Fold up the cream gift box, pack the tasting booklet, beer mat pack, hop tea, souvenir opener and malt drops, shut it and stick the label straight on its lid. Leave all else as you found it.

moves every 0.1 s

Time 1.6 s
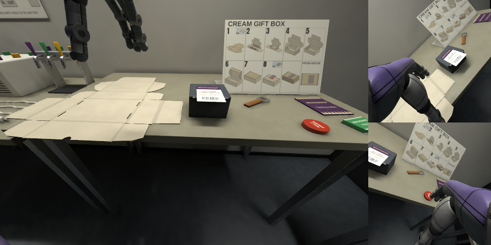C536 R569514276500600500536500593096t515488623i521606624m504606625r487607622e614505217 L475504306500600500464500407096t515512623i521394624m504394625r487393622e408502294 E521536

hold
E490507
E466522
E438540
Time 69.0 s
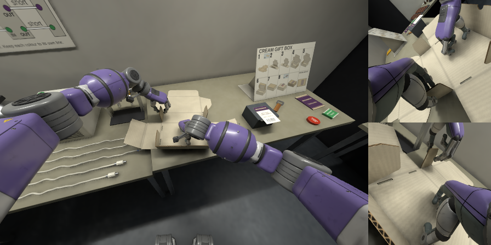C550 R501630337500600499468501595030t515516607i516578607m506544575r490540566e575582278 L470615369496599513400497492022t515472624i524435625m507435625r490459566e426550297 E500550

hold
hold
hold
Ri499502502 L499502503
Rt503499500 L499503504
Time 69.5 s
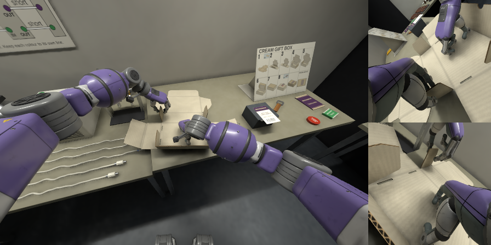C550 R501630337500600499468501595030t515516607i516578607m506544575r490540566e575582278 L470615369496599514400497491022t515472624i524435625m507435625r490459566e425550297 E500550

Rt504499501
Ri499503503 L500501503
hold
hold
Lt500495500i500504500m499505500
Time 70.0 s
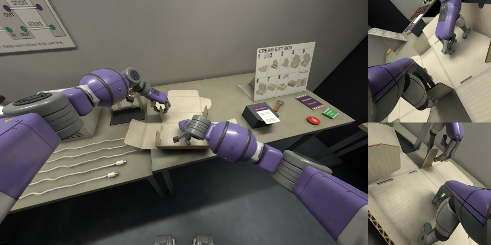C550 R501630337500600499467501595030t515516607i516577607m506544575r490540566e575582278 L470615369496599514400497491022t515472624i524435625m507435625r490459566e426550297 E500550

Rt504499500
Rt505499500 Li500504500m500506500
Ri499504502 Lt500496500i500504500m500505500
Ri499504503 Lt500496500i500504500m500505500
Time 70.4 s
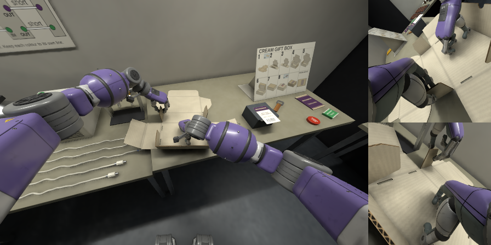C550 R501630337500600499467501594030t515516607i516577607m506544575r490540566e575582277 L470615369496599514400497491010t515466624i524440625m506442626r490459566e426550297 E500550

Ri499505503 Lt500496500i500505500m500506500
Lt500496500i500505500m500506500
Lt500496500i500505500
Lt500501500i500505500m500500499
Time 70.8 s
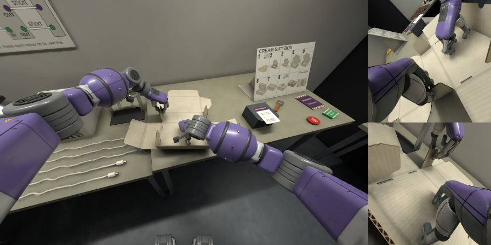C550 R501630337500600499467501594030t515516607i516577607m506544575r490540566e575582277 L470615369496599514400497491002t515463625i524446625m506447626r490459566e426550297 E500550

Lt501485494i498506497m499508495r500500499
Rt506499501i499506503 Lt504470486i496512494m498516491r500500497
Lt506459476i495517490m498521487
Lt506461478r500500497
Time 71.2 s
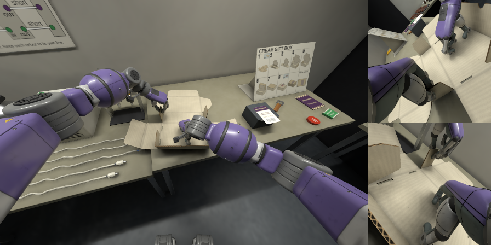C550 R501630337500600499467501594030t516516607i516578607m506544575r490540566e575582277 L470615369496599514400497491000t515460624i523449624m508448625r490459563e426550297 E500550

Li496517491m496521487r500500497
Ri498506503 Lt506462477
Rt506499500 Lr500499497
hold
